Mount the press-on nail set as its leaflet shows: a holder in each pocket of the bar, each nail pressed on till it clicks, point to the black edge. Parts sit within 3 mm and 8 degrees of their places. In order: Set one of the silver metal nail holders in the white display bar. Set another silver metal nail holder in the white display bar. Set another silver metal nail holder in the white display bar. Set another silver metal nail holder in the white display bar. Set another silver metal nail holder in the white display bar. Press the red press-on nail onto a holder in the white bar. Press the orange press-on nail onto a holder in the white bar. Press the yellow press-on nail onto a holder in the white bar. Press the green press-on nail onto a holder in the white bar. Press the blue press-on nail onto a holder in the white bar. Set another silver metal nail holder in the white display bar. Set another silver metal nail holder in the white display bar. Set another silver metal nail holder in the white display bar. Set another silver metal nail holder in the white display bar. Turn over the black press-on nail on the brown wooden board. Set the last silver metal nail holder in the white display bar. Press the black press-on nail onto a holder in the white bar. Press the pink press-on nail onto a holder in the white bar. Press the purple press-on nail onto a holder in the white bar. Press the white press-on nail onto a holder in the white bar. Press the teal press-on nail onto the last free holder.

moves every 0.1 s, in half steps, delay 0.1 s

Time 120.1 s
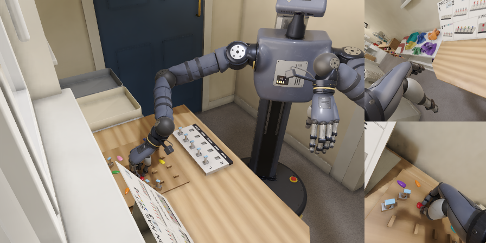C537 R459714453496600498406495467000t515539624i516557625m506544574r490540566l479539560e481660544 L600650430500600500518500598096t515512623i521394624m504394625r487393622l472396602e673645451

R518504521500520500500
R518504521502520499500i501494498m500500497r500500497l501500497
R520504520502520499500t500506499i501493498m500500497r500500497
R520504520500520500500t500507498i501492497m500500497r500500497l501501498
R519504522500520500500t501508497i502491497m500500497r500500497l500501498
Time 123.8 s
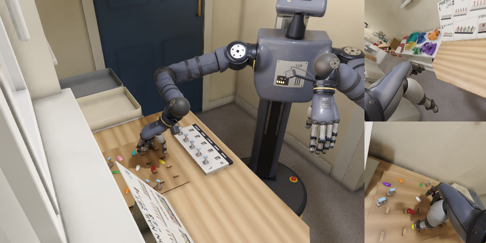C537 R469694464495600501401495485050t515502624i515590625m506543574r490540566l479539559e479655546 L600651430500600500518500598096t515512623i521394624m504394625r487393622l472396602e673645451

R500506500501426497500t501512485i501488483
R500504500501422497500t501510485i501490485
R500504500502422499500t501511489i501491493
R500504500502422499500t501511496i501490499
R500504500501422497500i501495500
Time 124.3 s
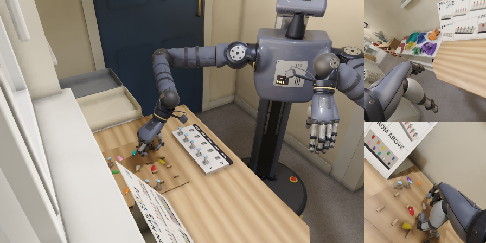C537 R469696463496600501436498423022t517521607i517571608m506543574r490540566l479539559e477640562 L600650430500600500518500598096t515512623i521394624m504394625r487393622l472396602e673645451

R500502500501424497500t500502500i501496500
R499502498501428497500i500498500
R499504498501430497500t500499500
R498502501499432498500t500503500
R498502501500430500500t500501499i500498499
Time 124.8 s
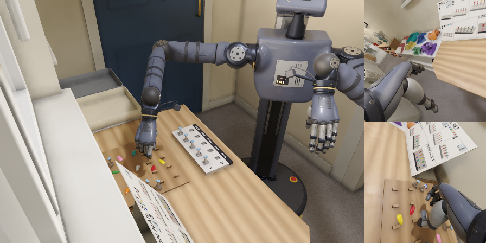C537 R469697463498600500499500400017t517524607i517568608m506543574r490540566l479539559e478635565 L600650430500600500518500598096t515512623i521394624m504394625r487393622l472396602e673645451

R500504500502426499500t500503498i501495498m501500498r500501498l500500498
R502504499501422497500t500500499i500499500m501500500r500501500l501500500
R499504498501422497500t500503500i500498500m500500499r500500499l501500500
R500506500500422500500t500501501i499502501m500500501r500500501l500500501e504552435
R500506500500422500500i500502500
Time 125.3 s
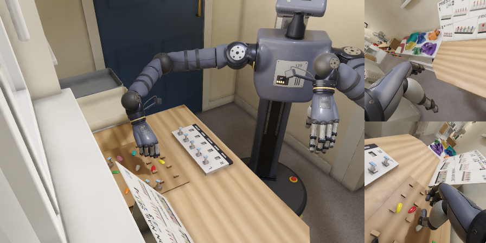C537 R469698463499600499565500424012t517527606i517565607m506543573r490540565l479539559e478649553 L600650430500600500518500598096t515512623i521394624m504394625r487393622l472396602e673645451

R502504499502422499500
R502506499503422501500
R500506500501422502500
R500508500503422501500
R500516500503442501500
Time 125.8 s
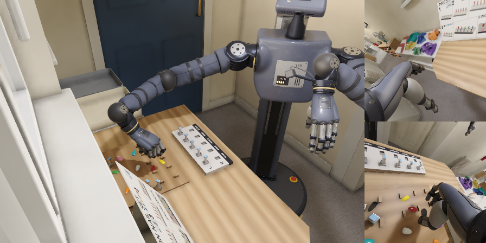C537 R469699463501600499599499488013t517527606i517567607m507543574r490541566l478539559e483656529 L600650430500600500518500598096t515512623i521394624m504394625r487393622l472396602e673645451

R501528502503472501500
R500530504
R499516503501500502500
hold
hold
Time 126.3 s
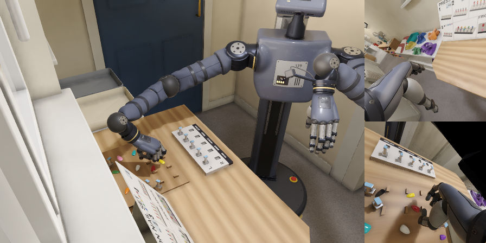C537 R469704463500600500600500501013t517527606i517567607m507543574r490541566l478539559e485657525 L600650430500600500518500598096t515512623i521394624m504394625r487393622l472396602e673645451

hold
R500518500499502498500
R500538500
R500550500501500497500
R499554498501500497500
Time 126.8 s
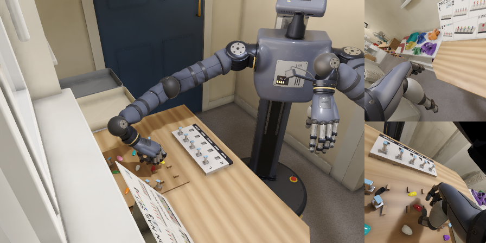C537 R469711463502600500600498500013t517527606i517567607m507543574r490541566l478539559e486660524 L600650430500600500518500598096t515512623i521394624m504394625r487393622l472396602e673645451

R500548500
R500534500
R500516500
hold
hold
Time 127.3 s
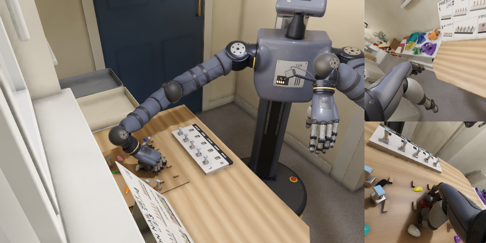C537 R469719463502600500600498500013t517527606i518567607m507543574r490541566l478539559e488662522 L600650430500600500518500598096t515512623i521394624m504394625r487393622l472396602e673645451

hold
Rt500505501i500496501
hold
Ri500495500
R500504500t501502500i501495500
Ri501495500
Rt501502500i501495500
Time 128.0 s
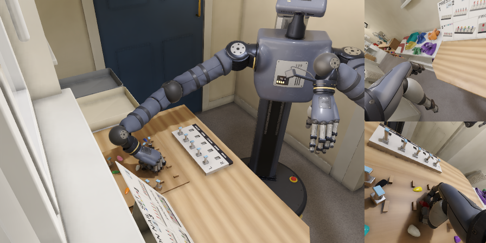C537 R469719463502600500600498500005t517532606i518561608m507543574r490541566l478539559e488662522 L600650430500600500518500598096t515512623i521394624m504394625r487393622l472396602e673645451

Rt500499499i500499499
R498492501t500502498i500497498m500500497r500500497l500500498
R498478501i500498498l501500497
R502460499500504500500t500504499i500496499m500500497r500500497
R509446500500508500500m500500497r500500497l501501498
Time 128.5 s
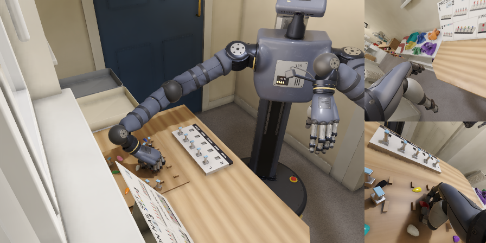C537 R469716463502600500600498499005t518532606i518561608m507543571r490541563l479539557e487661523 L600651430500600500518500598096t515512623i521394624m504394625r487393622l472396602e673645451

R519444503500516500500i501495498m500500497l500500498
R528450505500524500500m500500497r500500497l500500498
R536462506500530500500
R544470507500534500500m500500497r500501498l500501498
R553478505500536500500
